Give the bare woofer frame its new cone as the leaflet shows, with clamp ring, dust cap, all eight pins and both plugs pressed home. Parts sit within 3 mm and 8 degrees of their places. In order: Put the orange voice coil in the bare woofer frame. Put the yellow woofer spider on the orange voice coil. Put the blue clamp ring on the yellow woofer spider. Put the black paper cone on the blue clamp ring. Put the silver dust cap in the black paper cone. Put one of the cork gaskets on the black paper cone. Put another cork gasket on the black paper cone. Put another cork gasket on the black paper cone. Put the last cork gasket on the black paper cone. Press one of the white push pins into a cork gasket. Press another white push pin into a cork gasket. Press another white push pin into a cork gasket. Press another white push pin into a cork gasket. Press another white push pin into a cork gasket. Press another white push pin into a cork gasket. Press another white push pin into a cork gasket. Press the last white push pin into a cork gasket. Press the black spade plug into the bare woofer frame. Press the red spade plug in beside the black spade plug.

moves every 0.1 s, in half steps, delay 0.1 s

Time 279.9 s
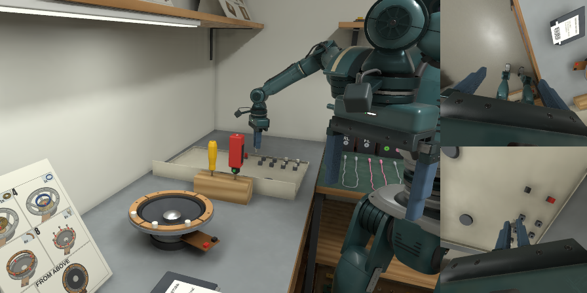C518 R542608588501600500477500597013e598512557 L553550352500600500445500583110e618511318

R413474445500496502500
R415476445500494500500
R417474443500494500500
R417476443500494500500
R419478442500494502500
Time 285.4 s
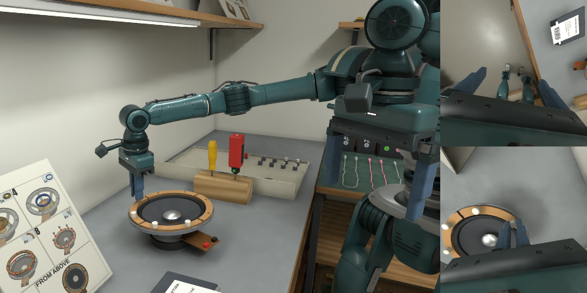C518 R449604458497600503436496577013e515542495 L553550352500600500445500583110e618511318

R502508498
R502508498
R502510498
R502512500
R502514500
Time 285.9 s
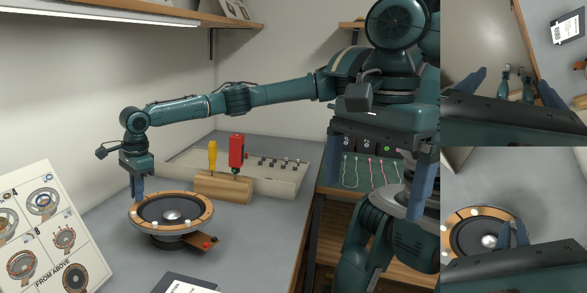C518 R449605458497600503436496577013e515542494 L553550352500600500445500583110e618511318

R502514500
R502516498e498498494
R502518498
R502516500
hold
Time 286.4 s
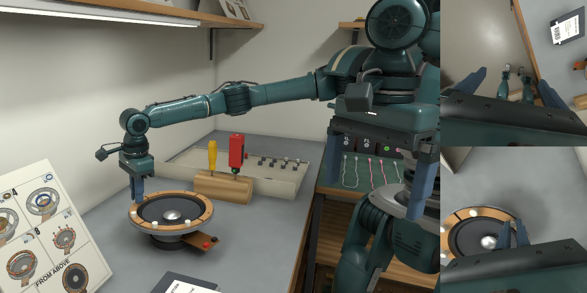C518 R449606458497600503436496577013e515542494 L553550352500600500445500583110e618511318

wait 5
R502510500
R502508500
R502504500
R502500500
R502498500
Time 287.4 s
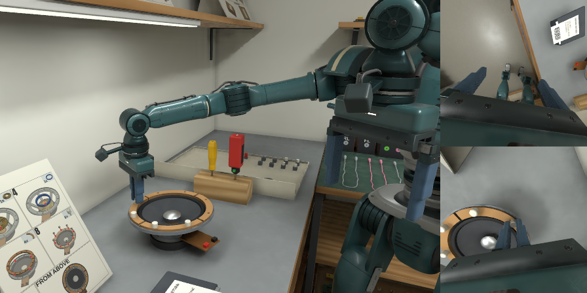C518 R449606458497600503436496577013e515542494 L553550352500600500445500583110e618511318

R502496500
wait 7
R500498500
hold
hold
hold
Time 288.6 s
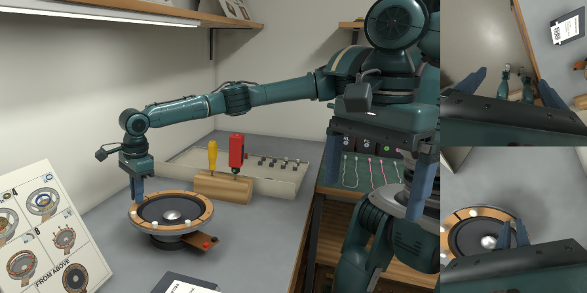C518 R449606458498600503436496577013e515542494 L553550352500600500445500583110e618511318

R502500500500500500515
hold
hold
hold
hold
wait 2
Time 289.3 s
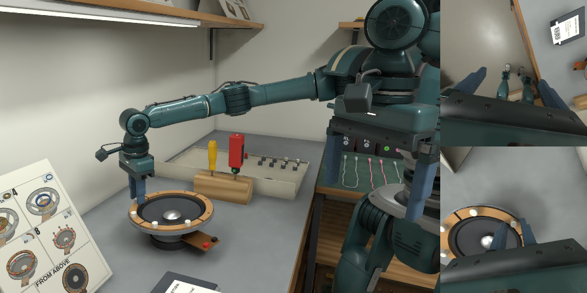C518 R449606458498600503436496577028e515542494 L553550352500600500445500583110e618511318

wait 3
R500486500
R502470502
R503462510500502500500
R503466524
R507480554500502498500
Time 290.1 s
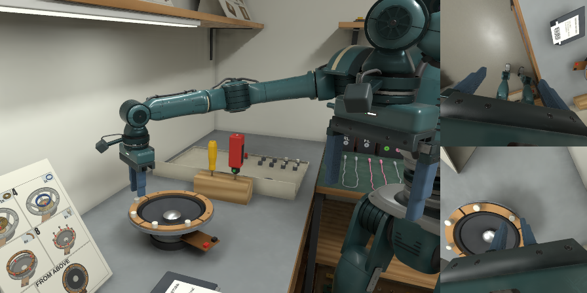C518 R450600460498600503436496577028e515540496 L553550352500600500445500583110e618511318

R515496581
R519504597498502498500
R523504599
R523506599500502500500
R521506597500502500500
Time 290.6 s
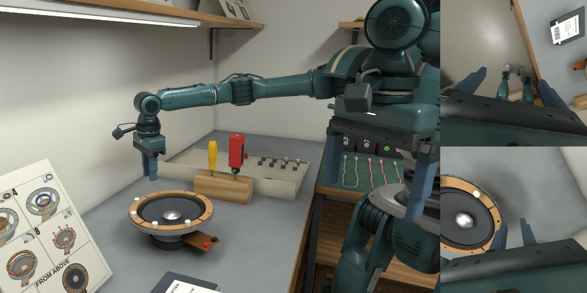C518 R454599483499600502438497578028e521538514 L553550352500600500445500583110e618511318

R521506597
R523506595500502498500
R529506593498504498500
R533506592498508500500
R537506592498516500500
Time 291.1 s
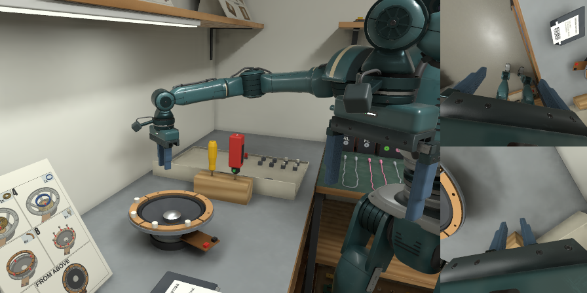C518 R461601510499600501440498580028e531535531 L553550352500600500445500583110e618511318

R543506590498524498500
R543506588498528496500
R543506588498530496500
R543508590498530498500
R545508590498528498500
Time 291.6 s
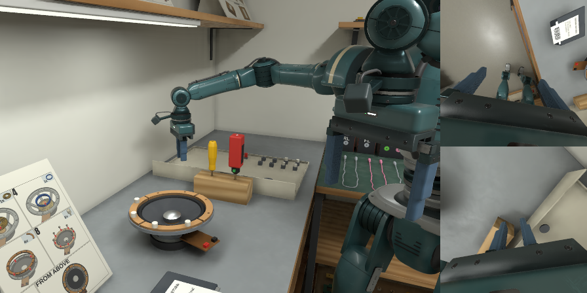C518 R473602535501600499461501592028e543527543 L553550352500600500445500583110e618511318

R553510583498524498500
R560510577498520498500e541470524
R570510566498516498500
R577510558498516498500
R585510551498514498500
